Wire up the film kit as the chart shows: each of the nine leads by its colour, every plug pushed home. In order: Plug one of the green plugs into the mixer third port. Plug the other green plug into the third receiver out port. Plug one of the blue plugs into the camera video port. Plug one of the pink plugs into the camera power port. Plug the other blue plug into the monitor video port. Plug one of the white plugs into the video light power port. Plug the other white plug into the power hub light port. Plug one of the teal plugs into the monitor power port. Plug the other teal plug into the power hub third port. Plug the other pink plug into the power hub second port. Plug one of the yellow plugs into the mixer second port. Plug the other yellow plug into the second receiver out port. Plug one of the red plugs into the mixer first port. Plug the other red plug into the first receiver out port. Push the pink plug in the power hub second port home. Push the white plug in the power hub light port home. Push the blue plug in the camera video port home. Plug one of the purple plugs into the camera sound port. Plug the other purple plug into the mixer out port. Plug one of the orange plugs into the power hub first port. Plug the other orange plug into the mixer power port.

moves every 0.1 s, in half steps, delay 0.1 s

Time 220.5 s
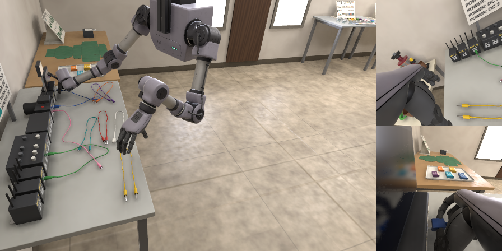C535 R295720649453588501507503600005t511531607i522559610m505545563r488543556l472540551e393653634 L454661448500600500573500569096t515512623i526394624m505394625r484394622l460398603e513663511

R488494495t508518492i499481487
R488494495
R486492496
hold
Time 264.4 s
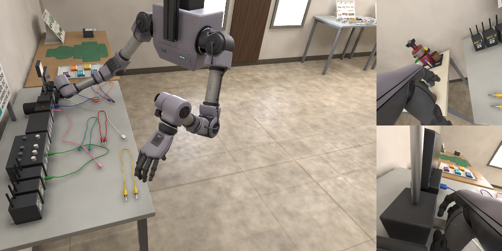C535 R305718613464593493487502599015t515525608i523568609m505543573r489540565l473538558e403655613 L475661416500600500566500575096t515512623i526394624m505394625r484394622l460398603e528663484

R502484503502502499500
R505466504
R509452507501498497500
R517446506501494497500
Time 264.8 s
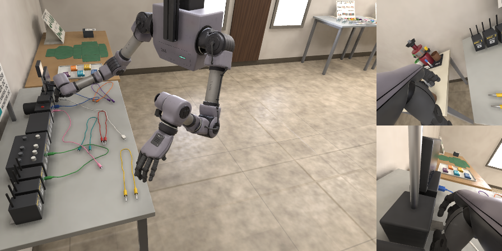C535 R306713614464593494488502599015t515525608i523568609m505544574r489540566l473538559e403654619 L475661416500600500566500575096t515512623i526394624m505394625r484394622l460398603e528663484

R533448497500486500500
R547456486498478501500
R563460472500472500500
R567464463501470497500
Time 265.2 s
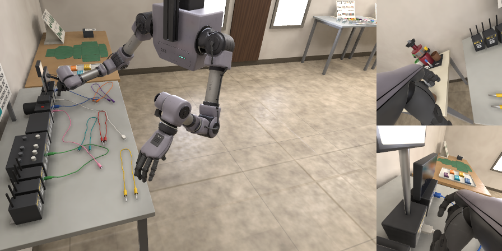C535 R314702612465593490476501597015t515525608i523568609m505544574r489540566l473538559e409649636 L475661416500600500566500575096t515512623i526394624m505394625r484394622l460398603e528663484

R568478458499472494500
R570492457499474491500
R572500457500472488500
R571502458499470487500
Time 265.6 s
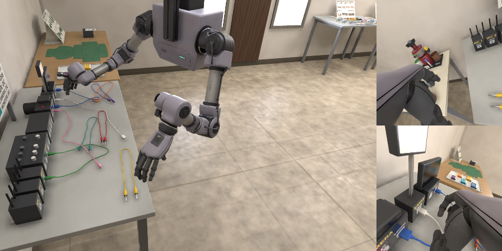C535 R330698603472595484456502590015t515525608i523568609m505544574r489540566l473538559e415647645 L475661416500600500566500575096t515512623i526394624m505394625r484394622l460398603e528663484

R567504460499468487500
R566506462500468488500
R562506464498466489500
R556504465498466489500
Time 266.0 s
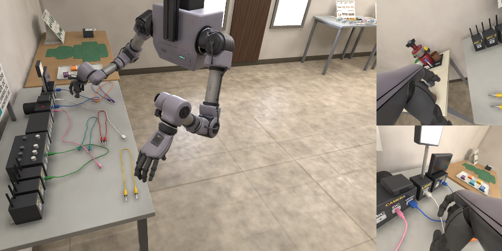C535 R345699594484597479437506577015t515525608i523568609m505544574r489540566l473538559e422648649 L475661416500600500566500575096t515512623i526394624m505394625r484394622l460398603e528663484

R552502470497466490500
R552504470496466493500
R549510473495468496500
R547512473495466499500
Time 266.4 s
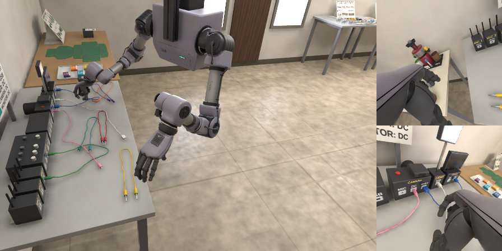C535 R357700587496597475420511559015t515525608i523568609m505544574r489540566l473538559e428648652 L475661416500600500566500575096t515512623i526394624m505394625r484394622l460398603e528663484

R543512475495466499500
R540510477494468501500
R541512476491468505500
R543516479492468507500
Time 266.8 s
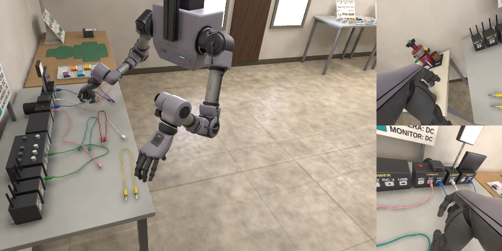C535 R366702582502596471408513536015t515525608i523568609m505544574r489540566l473538559e437648655 L475661416500600500566500575096t515512623i526394624m505394625r484394622l460398603e528663484

R538516485493472509500
R530512487493476511500
R519510489493482509500
R514508492496488505500
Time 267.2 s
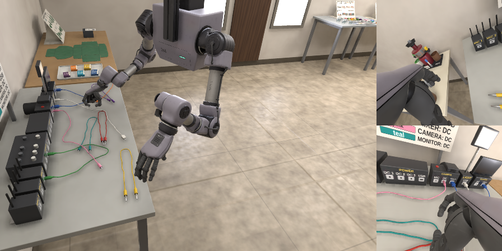C535 R374705578501594467402507517015t515525608i523568609m505544574r489540566l473538559e446648656 L475661416500600500566500575096t515512623i526394624m505394625r484394622l460398603e528663484

R507504496498494504500
hold
hold
hold
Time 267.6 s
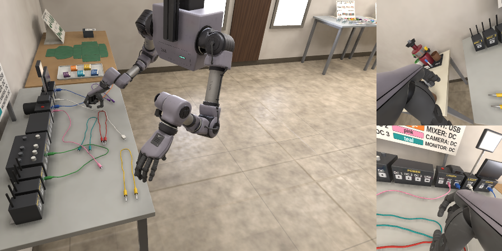C535 R375706577501594466401505513015t515525608i523568609m505544574r489540566l473538559e448648656 L475661416500600500566500575096t515512623i526394624m505394625r484394622l460398603e528663484

B500500501
B496503508
B489507521
B481512536
B475516550
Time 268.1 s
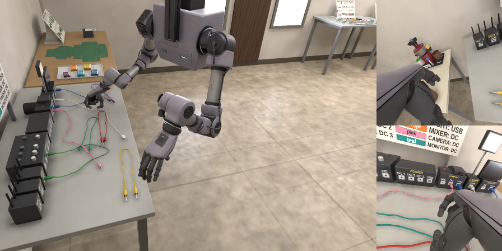C535 R378706573502594466401505508015t515525608i523568609m505544574r489540566l473538559e448648655 L484661416500600500563500577096t515512623i526394624m505394625r484394622l460398603e538663487

B469519560
B465521568
B464522570
R498500501 B463522572
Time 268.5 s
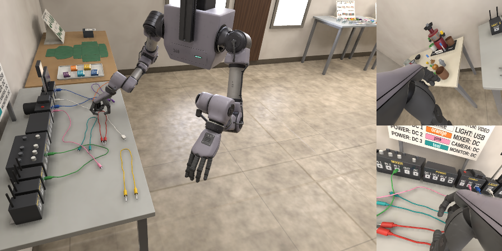C535 R394706555509594467401506490015t515525608i523568609m505544574r489540566l473538559e448649648 L528661420500600500548500588096t515512623i526394624m505394625r484394622l460398603e569663501

B465521567
B468519561
B474516550
B481512538
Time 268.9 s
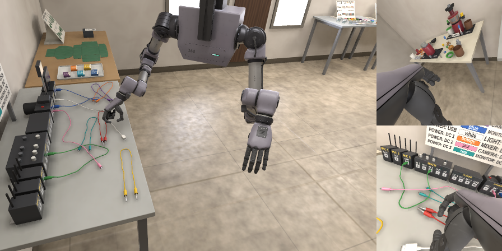C535 R415706540515594469405506471015t515525608i523568609m505544574r489540566l473538559e449649642 L573661434500600500530500595096t515512623i526394624m505394625r484394622l460398603e595663520

B488507524
B496502509
hold
hold
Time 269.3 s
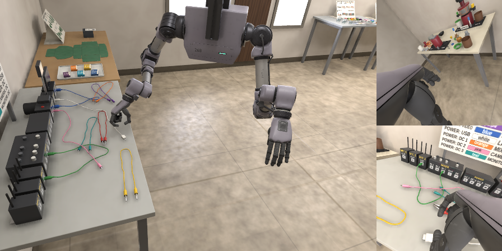C535 R421706537517594470406506465015t515525608i523568609m505544574r489540566l473538559e449649640 L585661440500600500524500597096t515512623i526394624m505394625r484394622l460398603e601664525

hold
hold
hold
hold
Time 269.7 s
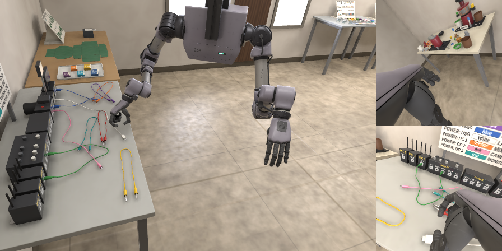C535 R421706536517594470406506465015t515525608i523568609m505544574r489540566l473538559e449648640 L585661440500600500524500597096t515512623i526394624m505394625r484394622l460398603e600663525

R500506500
R502512499
R502520499
R502530499
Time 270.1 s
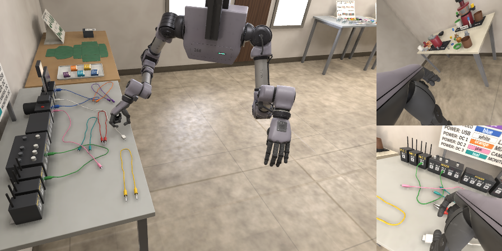C535 R421709536517594470406506465015t515525608i523568609m505544574r489540566l473538559e451650640 L585661440500600500524500597096t515512623i526394624m505394625r484394622l460398603e600663525

R500536500
R502538499
R502534499
R503530501
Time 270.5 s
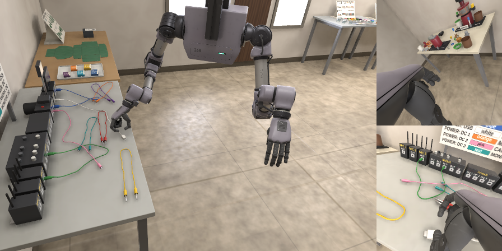C535 R422717536517594470406506465015t515525608i523568609m505544574r489540566l473538559e457654638 L585661440500600500524500597096t515512623i526394624m505394625r484394622l460398603e600663525

R503522501
R501514502
R500506500
R500502500
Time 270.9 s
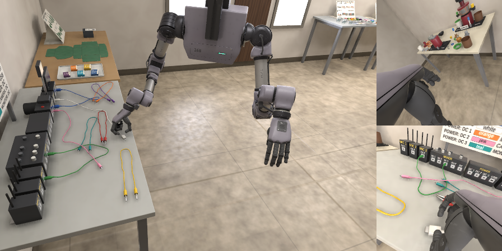C535 R422720536517594470406506465015t515525608i523568609m505544574r489540566l473538559e459656637 L585661440500600500524500597096t515512623i526394624m505394625r484394622l460398603e600663525

hold
hold
R500504500500498500500
R501508502
R501510502500498500500
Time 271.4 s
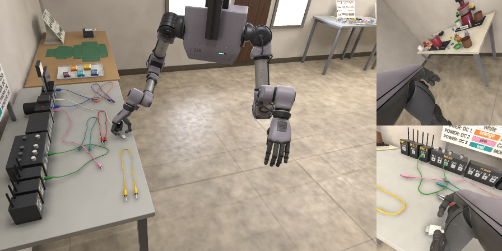C535 R422721536517594470407506464015t515525608i523568609m505544574r489540566l473538559e460656636 L585661440500600500524500597096t515512623i526394624m505394625r484394622l460398603e600663525

R502512503
R503512501499498498500
R504512502
R501512502500498500500
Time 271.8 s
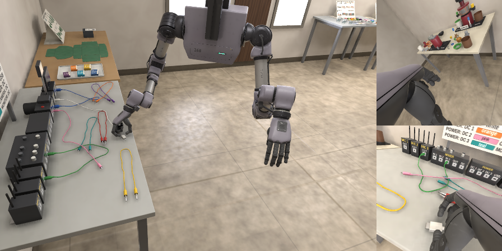C535 R423723537518594470407506463015t515525608i523568609m505544574r489540566l473538559e461656636 L585661440500600500524500597096t515512623i526394624m505394625r484394622l460398603e600663525

R501508502
R502504499
hold
R500502500
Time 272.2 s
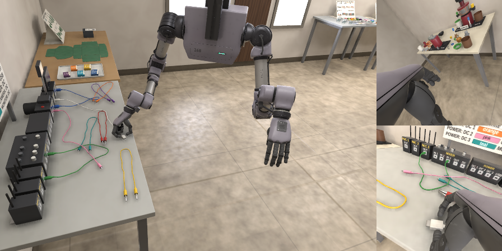C535 R423725537518594470408506462015t515525608i523568609m505544574r489540566l473538559e462657636 L585661440500600500524500597096t515512623i526394624m505394625r484394622l460398603e600663525

R498504501
hold
R500504500
hold
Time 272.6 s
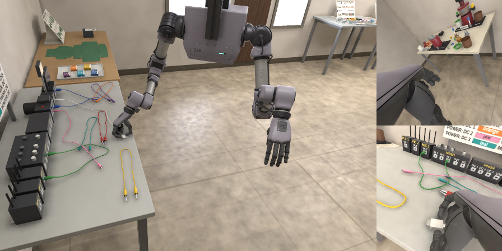C535 R423725537518594470407506462015t515525608i523568609m505544574r489540566l473538559e462657636 L585661440500600500524500597096t515512623i526394624m505394625r484394622l460398603e600663525

R502504499
R500504500
R500504500
R500504500
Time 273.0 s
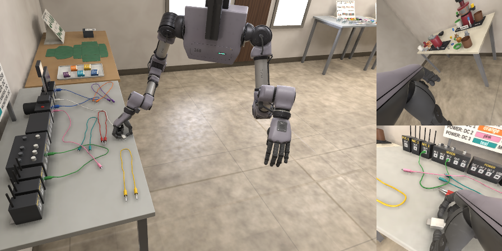C535 R423726537518594470408506462015t515525608i523568609m505544574r489540566l473538559e462657635 L585661440500600500524500597096t515512623i526394624m505394625r484394622l460398603e600663525

R500504500
R500504500
hold
R499502498
